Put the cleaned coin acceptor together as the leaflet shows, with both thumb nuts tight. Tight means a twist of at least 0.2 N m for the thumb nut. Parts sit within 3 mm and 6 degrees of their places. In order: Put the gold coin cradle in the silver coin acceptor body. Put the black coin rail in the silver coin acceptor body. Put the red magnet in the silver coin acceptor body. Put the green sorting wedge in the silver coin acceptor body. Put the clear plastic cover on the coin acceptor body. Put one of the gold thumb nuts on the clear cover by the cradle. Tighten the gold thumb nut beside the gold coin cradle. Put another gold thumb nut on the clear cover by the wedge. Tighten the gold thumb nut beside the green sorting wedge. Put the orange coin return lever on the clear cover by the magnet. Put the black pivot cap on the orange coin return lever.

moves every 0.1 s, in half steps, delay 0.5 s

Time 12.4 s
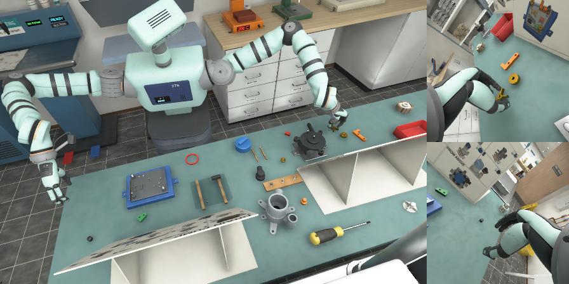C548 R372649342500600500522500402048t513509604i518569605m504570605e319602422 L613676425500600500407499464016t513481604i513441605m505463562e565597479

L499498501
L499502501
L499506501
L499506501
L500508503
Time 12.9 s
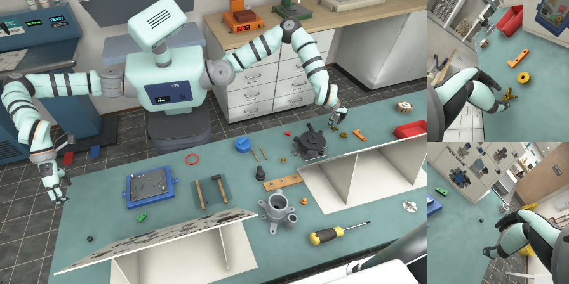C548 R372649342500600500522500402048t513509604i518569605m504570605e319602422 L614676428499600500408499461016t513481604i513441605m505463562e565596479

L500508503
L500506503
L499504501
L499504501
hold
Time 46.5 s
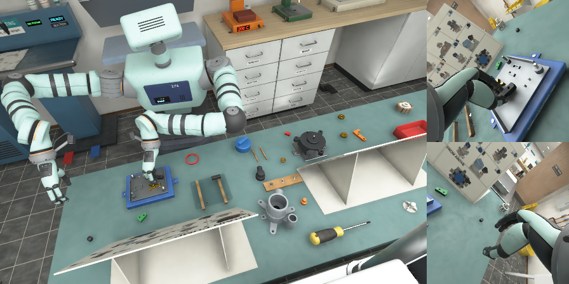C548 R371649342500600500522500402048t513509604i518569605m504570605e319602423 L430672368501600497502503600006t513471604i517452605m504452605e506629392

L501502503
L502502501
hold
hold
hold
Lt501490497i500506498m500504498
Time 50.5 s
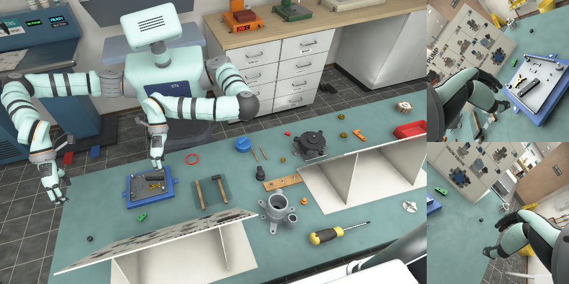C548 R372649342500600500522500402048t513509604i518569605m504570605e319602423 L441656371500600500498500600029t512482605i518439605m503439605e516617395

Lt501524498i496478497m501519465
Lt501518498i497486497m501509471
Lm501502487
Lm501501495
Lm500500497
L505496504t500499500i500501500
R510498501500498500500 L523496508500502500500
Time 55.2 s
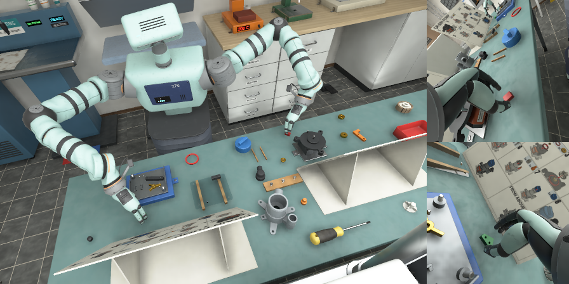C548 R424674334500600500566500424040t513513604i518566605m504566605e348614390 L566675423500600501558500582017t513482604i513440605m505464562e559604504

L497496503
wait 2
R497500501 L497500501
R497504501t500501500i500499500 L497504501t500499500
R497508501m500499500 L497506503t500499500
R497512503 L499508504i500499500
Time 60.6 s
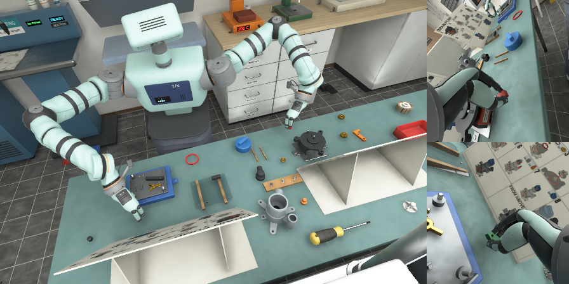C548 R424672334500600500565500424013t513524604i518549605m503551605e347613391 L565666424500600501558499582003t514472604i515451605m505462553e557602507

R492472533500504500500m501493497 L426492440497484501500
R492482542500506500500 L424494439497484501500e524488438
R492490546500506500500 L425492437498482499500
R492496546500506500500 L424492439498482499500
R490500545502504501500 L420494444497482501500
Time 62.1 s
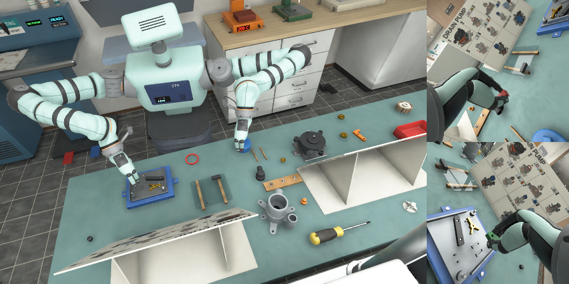C548 R420660360500600499556500417013t513525604i517549605m504551605e336601402 L506655382500600501511499599003t515472604i515451605m505462553e570615448

R497532516t500515495 L415502483497476501500
R497530508500502500500 L429502485500480500500
R499524504 L444502491500486500500
R501516504 L460500494499490502500
R501508504 L477498498499494502500
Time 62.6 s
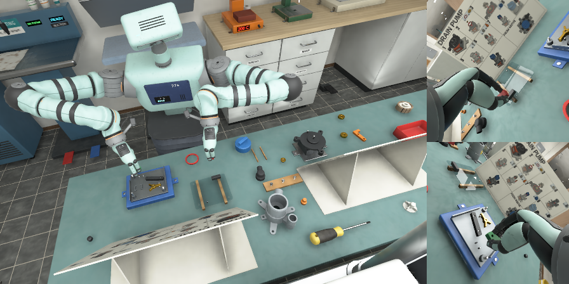C548 R418663370500600500553500415013t513525604i517549605m504551605e334601404 L479657376500600500487500599003t515472604i515451605m505462553e550617414

L491496501
L499496502
hold
hold
hold
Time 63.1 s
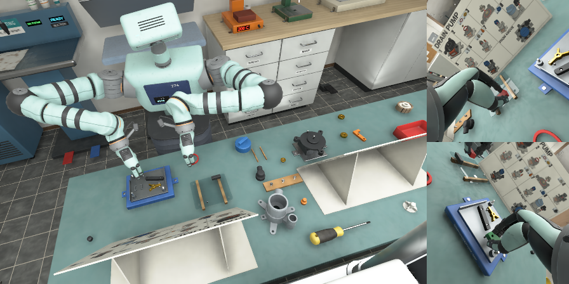C548 R417670371500600500552500414013t513525604i517549605m504551605e334604403 L465658372500600501474499597003t515472604i515451605m505462553e534612403

hold
R504498501 L503498503
hold
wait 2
R504498501496496501500
R506500502492494499500
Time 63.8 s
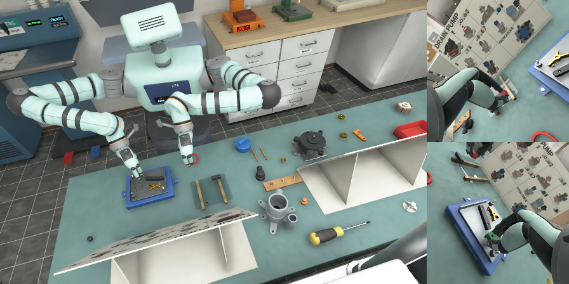C548 R417670371500600500552500414013t513525604i517549605m504551605e334605402 L465658372500600500474500597003t515472604i515451605m505462553e534613403

R504502501494496500500t499514496
hold
R502500501
R501502503
hold
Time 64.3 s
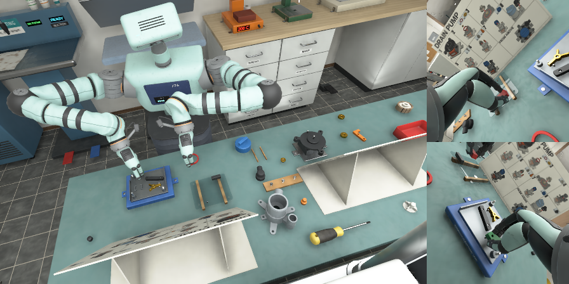C548 R418670371500600498554498416013t513525604i517549605m504551605e334605402 L465658372500600500474500597003t515472604i515451605m505462553e534613403

R499500502
R499500502
R499500502t501515495
R501500503
hold
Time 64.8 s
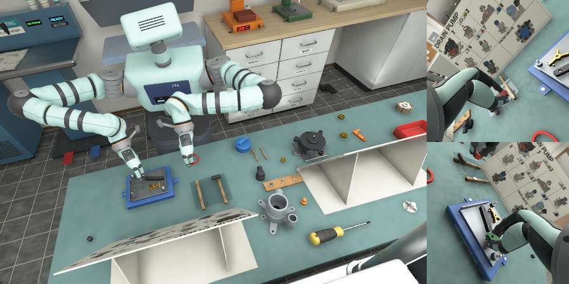C548 R418671371500600496554497416013t512524604i517548605m504551605e334606401 L465658372500600500474500597003t515472604i515451605m505462553e534613403

R501498503
hold
R501498503
hold
R499498502
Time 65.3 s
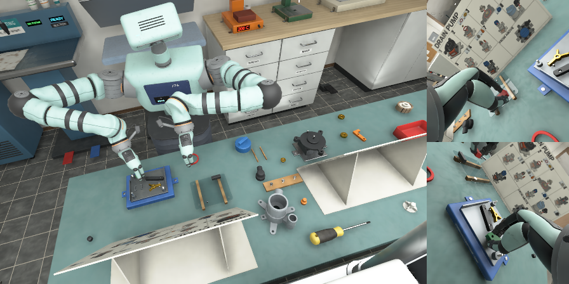C548 R418672371500600496554497416013t512524604i517548605m504551605e334606401 L465658372500600500474500597003t515472604i515451605m505462553e534613403

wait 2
R501498503500504500500
R502500501500506500500
R502500501500504500500
R501502503t502515496m500492497
R501502503
R499502502
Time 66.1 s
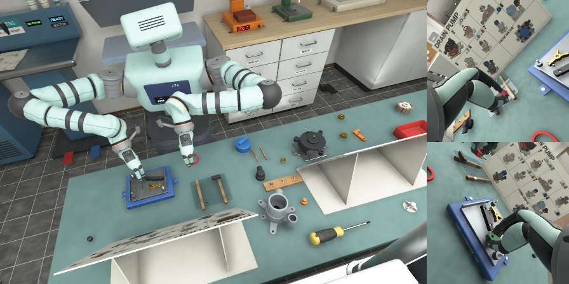C548 R418672371500600496553497415013t512524604i517548605m504551605e335606401 L465658372500600500474500597003t515472604i515451605m505462553e534613403

hold
hold
hold
Rt500508498i500496499m500497499
R501498503t499500500i500499500m500499500
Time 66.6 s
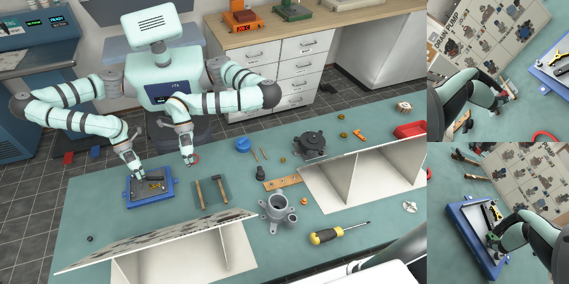C548 R418673371500600496552497415013t513524604i517548605m504550605e335607400 L465658372500600500474500597003t515472604i515451605m505462553e534613403

Rt500499500i500501500m500501500
Rt500499500i500502500m500502500
Rt500499500i500502500m500502500
Rt500498500i500503500m500503500
Rt500495500i500508500m500506500
Rt500497500
Rt500499500i501509500
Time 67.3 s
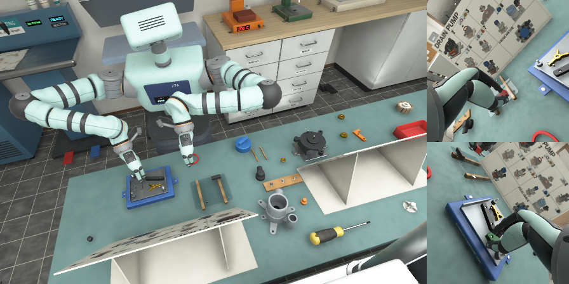C548 R418674371500600496552497415016t513522605i517549605m503552605e335607400 L465658372500600500474500597003t515472604i515451605m505462553e534613403

Rt500501500i501508501
Ri502508501
Ri502508501
Ri502509501
hold
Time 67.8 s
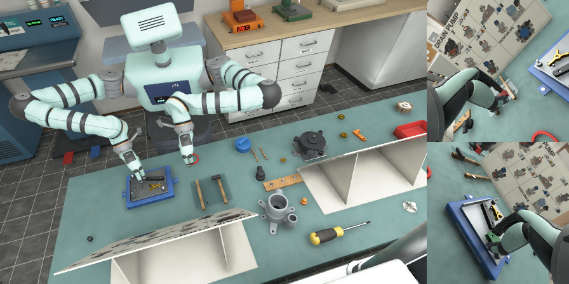C548 R418674371500600496552497414025t513518605i517554605m503558605e335607400 L465658372500600500474500597003t515472604i515451605m505462553e534613403

R506498502i501510502
hold
Ri501511502
R506490502
R506476500i502511501
R504460499
R496448499500502500500i501502500
R479448495500504500500t500499500i499495500m500501500
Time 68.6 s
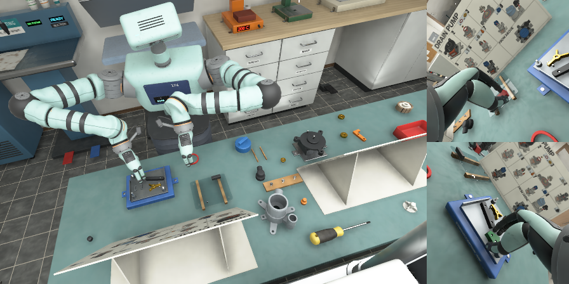C548 R417673371500600496551497414026t513519605i517558605m503559605e335607401 L465658372500600500474500597003t515472604i515451605m505462553e534613403

R458458487500506500500i499493499
R445468481502510501500i499496499m500502500
R441472475502510501500m500501500
R440474472500510500500t500499500m500501500
R439474474500510500500
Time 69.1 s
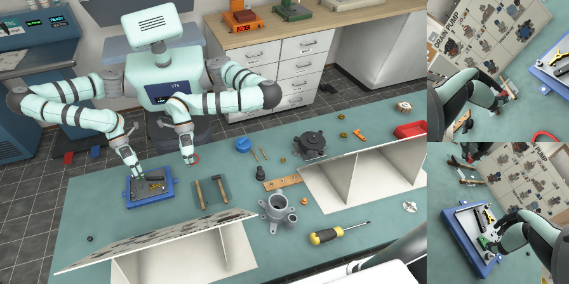C548 R416664370500600496550497414030t513519605i519565606m503559605e332602405 L466658372500600500474500597003t515472604i515451605m505462553e534613403

R438476476502510501500t500498500i500501500m500501500 L501496503
R437476475502512501500
R437474474502512501500i500501500m500501500
R439474474502510501500m500501500
R440474477500510500500t500499500i500501500m500502500
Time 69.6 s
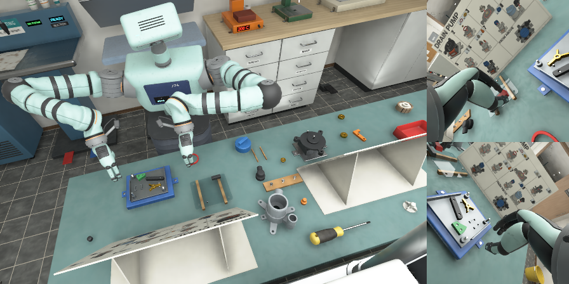C548 R400656363501600497542497409030t513518605i518561605m503561606e323601417 L465658372500600500474500597003t515472604i515451605m505462553e534613403

R440474477499510502500
R448476479501510503500t500499500i500501500
R457480483502508501500t500499500
R469484487500506500500
R477488492499506502500
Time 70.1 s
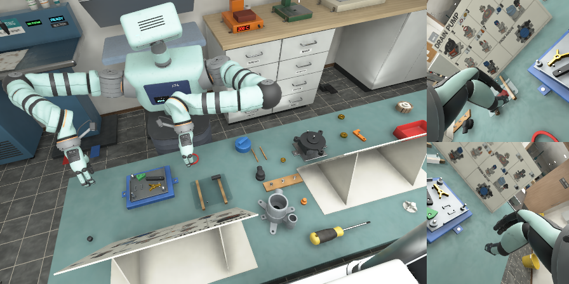C548 R382650355501600499533499406033t513517605i518562605m503562606e317602426 L465658372500600500474500597003t515472604i515451605m505462553e534613403

R486490497
hold
hold
hold
hold
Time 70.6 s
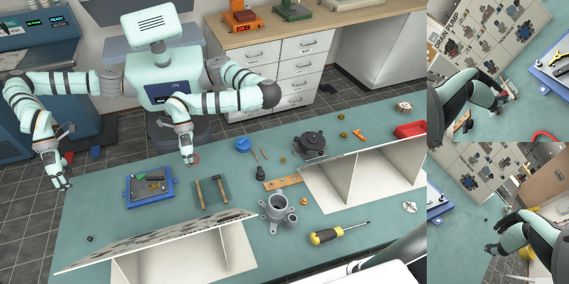C548 R371646350500600500526500403035t512516605i518563605m503563606e316602429 L465658372500600500474500597003t515472604i515451605m505462553e534613403

hold
R504496501
hold
Lt503485495i501514495
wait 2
L484498498500498500500
L464498494
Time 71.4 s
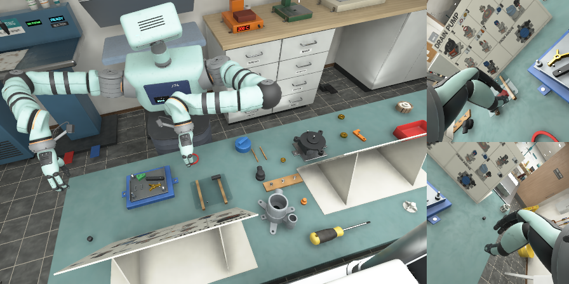C548 R370646350500600500526500403035t512516605i518563605m503563606e316602429 L465658372500600500474500597003t515472604i515451605m505462553e534613403

L446496490500496500500e444502474
L435496486t500487495i502516494
L425500484497496501500
L421500485497494501500
L419500482499494502500
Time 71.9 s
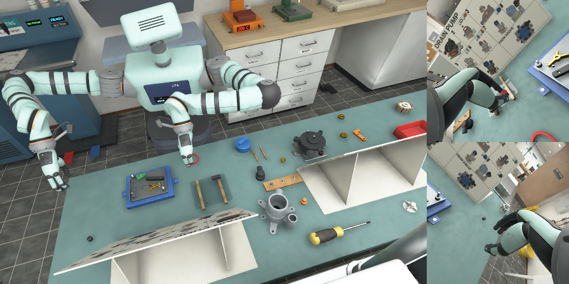C548 R370645350500600500526500403035t512516605i518563605m503563606e316602429 L463658372500600501474499596002t517471604i514450606m505462553e530612401

L420500480499496502500e415514487
L420498480497496501500
L419500482497496501500
L421506483499496502500e413522501
L429512485497496501500
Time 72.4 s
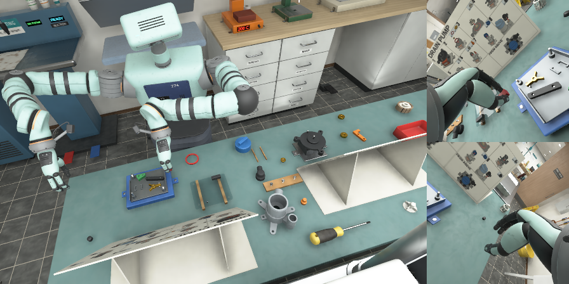C548 R370646350500600500526500403035t512516605i518563605m503563606e316602429 L443658367500600501469499595002t516471604i516451606m505462553e508610394

L456528493497498501500
L485540501
L499536504
L503524503
hold
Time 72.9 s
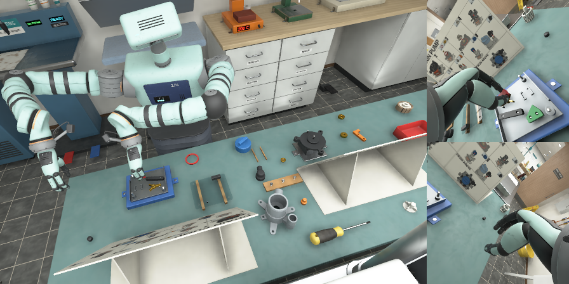C548 R370646350500600500526500403035t512516605i518563605m503563606e316602429 L420660361501600501465499593002t516472604i516451606m505462553e484614394

L501500503
hold
hold
hold
hold
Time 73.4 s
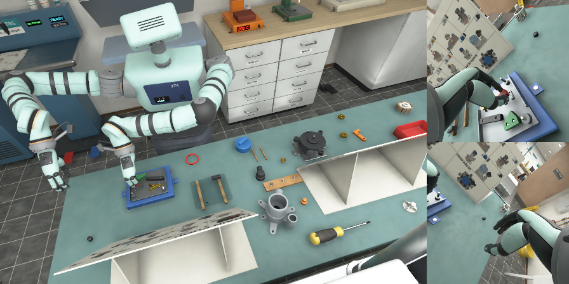C548 R370645350500600500526500403035t512516605i518563605m503563606e316602429 L416669360500600500464500593002t516472604i516451606m505462553e482619394

L504496501
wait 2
L503498503498502499500
L504500501497504497500
L504500501498506495500
L502502501498508493500
L501502503496510492500
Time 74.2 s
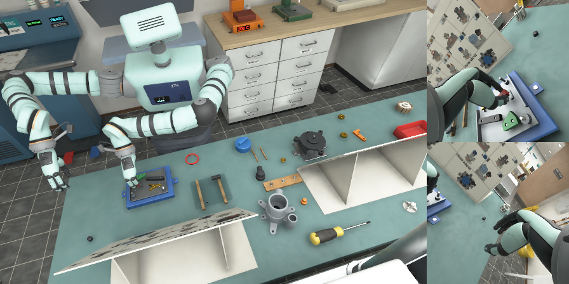C548 R370646350500600500526500403035t512516605i518563605m503563606e316602429 L416669360500600500464500593002t516472604i516451606m505462553e482619394

L503502503494510492500
L504502501496510492500t499486495i500516493
L503502503498508495500
L503500503498506495500
Le498514499
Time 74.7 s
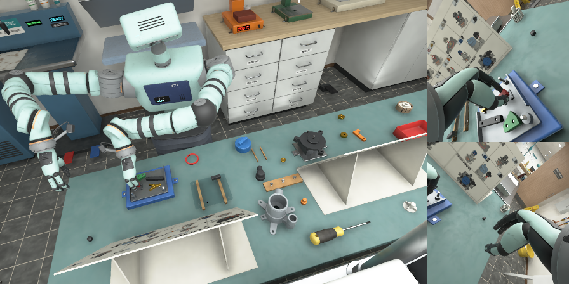C548 R370646350500600500526500403035t512516605i518563605m503563606e316602429 L416670359505600498470504595002t516472604i516451606m505462553e482620394

L501498503
hold
hold
hold
L499496502502514505500
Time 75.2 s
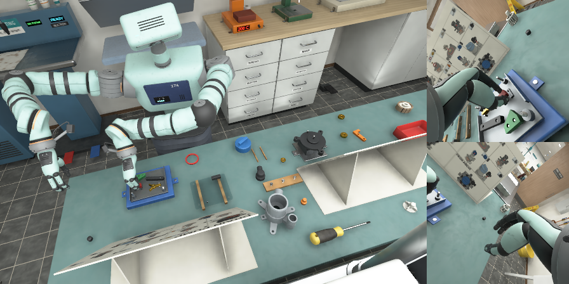C548 R370646350500600500526500403035t512516605i518563605m503563606e316602429 L417671359511599495477508597002t515472604i513451605m505462553e482622394

L499496502503524510500
L501496503502516507500
L501498503501506503500
hold
L501498503
hold
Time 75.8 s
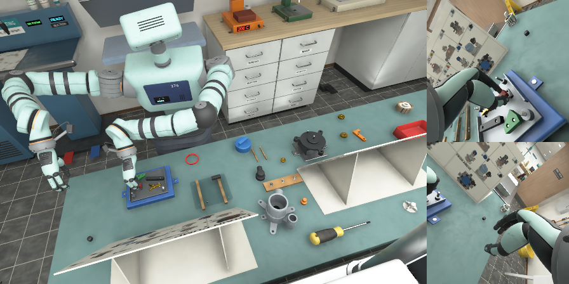C548 R370646350500600500526500403035t512516605i518563605m503563606e316602429 L416671359508600495484506598002t515472604i513451605m505462553e485624393

L504500501t499486495i503515494
hold
L501500503
hold
hold
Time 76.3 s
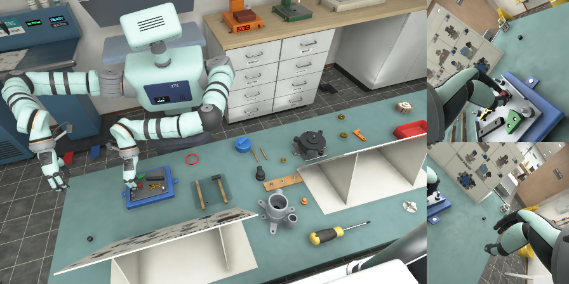C548 R370646350500600500526500403035t512516605i518563605m503563606e316602429 L416672359506600496488505599002t515472604i513451605m505462553e486625393

L501500503501498498500
L501500503501496496500
L501500503502496494500
L501500503502496494500
hold
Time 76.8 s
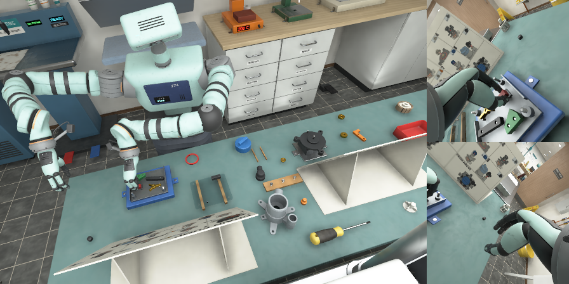C548 R370646350500600500526500403035t512516605i518563605m503563606e316602429 L416672359506600496488505599002t515472604i515451605m505462553e486625393

L501502503501500498500
hold
L503500503501500498500
hold
hold
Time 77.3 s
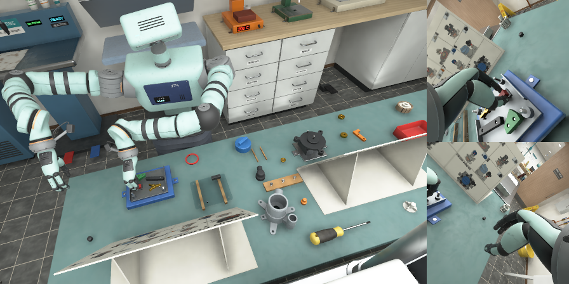C548 R370646350500600500526500403035t512516605i518563605m503563606e316602429 L416672359510599497485504599002t515472604i515451605m505462553e484624393

L501498503
L501496503
L501496503501494498500
L504496501499490496500
L504496501499490496500
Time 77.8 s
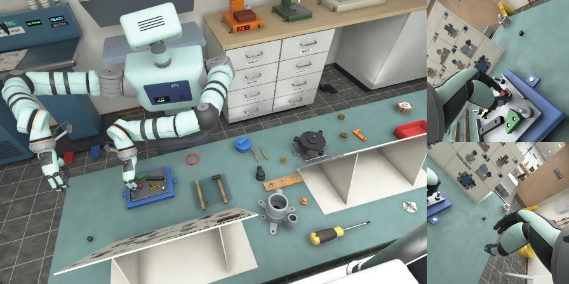C548 R370646350500600500526500403035t512516605i518563605m503563606e316602429 L417672359511599497485504599002t515472604i515451605m505462553e483624393

L504498501501492496500
hold
L504498501
L503500503
hold
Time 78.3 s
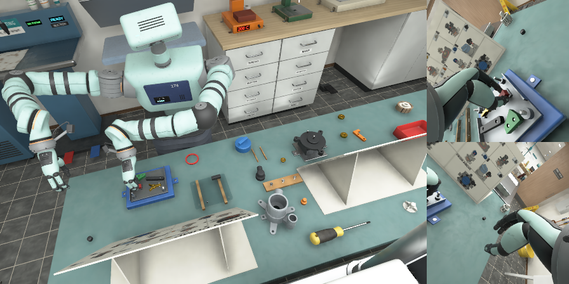C548 R370646350500600500526500403035t512516605i518563605m503563606e316602429 L417672359513599498480505598003t515472604i515451605m505462553e481623394

hold
hold
L505500504
hold
hold
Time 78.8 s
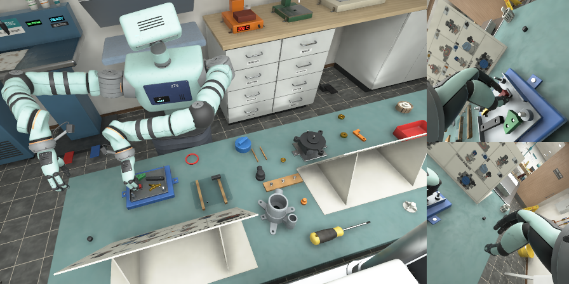C548 R370646350500600500526500403035t512516605i518563605m503563606e316602429 L417672359514599499478504597003t515472604i515451605m505462553e480623394

hold
Lt499493498i500508497
Lt500501500i500501500
Li500499500
Lt500501500i501498500
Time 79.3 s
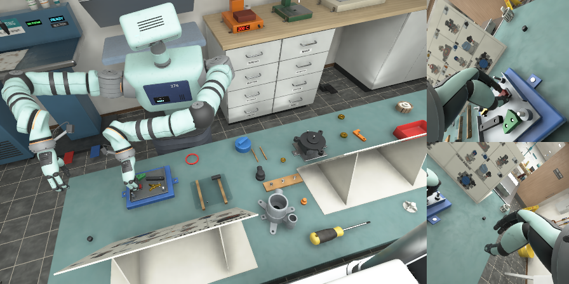C548 R370646350500600500526500403035t512516605i518563605m503563606e316602429 L417673359514599499478504597003t515472604i515451605m505462553e480623394

Lt500501500i500498500
L501498503t500502500i500498500
Lt500504500i500497500
Lt500503500
L501496503t499501500i499497500m500501504
Lt498500500i498498500m500502506
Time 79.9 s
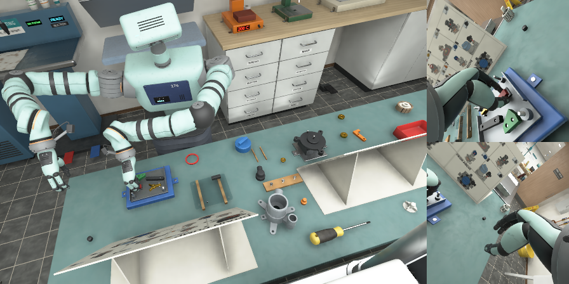C548 R370646350500600500526500403035t512516605i518563605m503563606e316602429 L417673359514599499478504597006t515474604i515449606m505462553e480623394

Lm500501507
Lm500500505
Lm500500502
Lm500500502
hold
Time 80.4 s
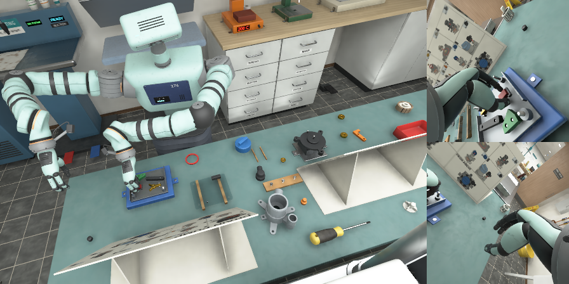C548 R370646350500600500526500403035t512516605i518563605m503563606e316602429 L417673359514599499478504597011t515477604i514445606m505463555e480623394

L501488503
L501472503m500499501
L503458503
L506446502
L523448506499498502500t500502500i500498500
L548464513501498504500
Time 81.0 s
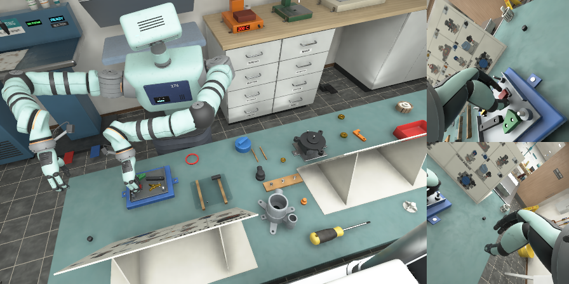C548 R370646350500600500526500403035t512516605i518563605m503563606e316602429 L417673359514599499478504597011t513477604i513444606m505464561e480622394

L567476513502498507500t500504500i500496500
L576486514502498507500
L577490517502498507500t500504500i500496500e582500497
Re503494499 L577490517502498507500
L577490517502498507500t500504500i500497500
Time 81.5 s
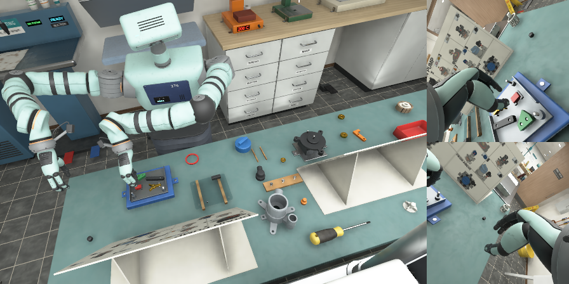C548 R370646350500600500526500403035t512516605i518563605m503563606e316602429 L420662360513599499477504597012t513478604i513443606m505463562e486614394

L577488517502498507500
L571490515502498505500t500503500i500497499
L559492512501498504500e559510514
L543494511501498503500t500502500
L531494509
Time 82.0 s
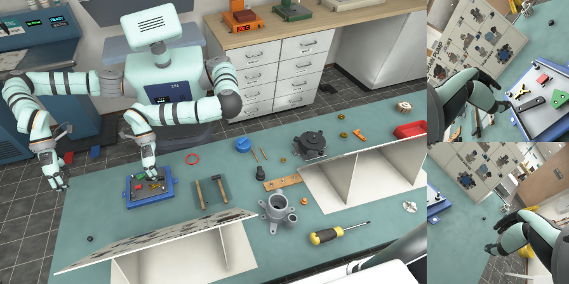C548 R370645350500600500526500403035t512516605i518563605m503563606e316601429 L440658364505600499476502597020t513483604i513438606m505463562e509612394

L519494507502500501500
hold
hold
hold
hold
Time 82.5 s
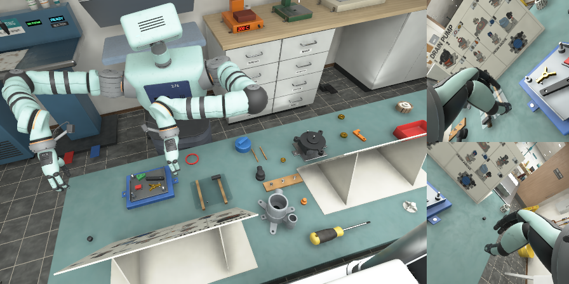C548 R370646350500600500526500403035t512516605i518563605m503563606e316602429 L455657367501600500474500597025t513486604i513435605m505463562e524612398

Li500499501
Lt500503501i500496502m500500504
Lt500510502i501489502m499496519
Lt500517500i503484500m498477536
Lt500519498i504482498m498457536
Lt500514497m499457521
Lm500469506
